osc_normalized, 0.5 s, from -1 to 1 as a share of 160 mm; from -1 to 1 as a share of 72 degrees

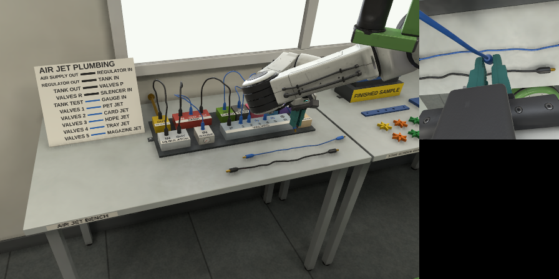R 613 -255 107, 3 -2 -100, -64 -77 -1, 13. Base. Camera 419 825 755, 37 -73 -57, -88 -47 2

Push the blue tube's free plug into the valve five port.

[0.367, -0.340, 0.017, -0.147, -0.290, 0.341, 1.00, 0.000, 0.000, 0.000]
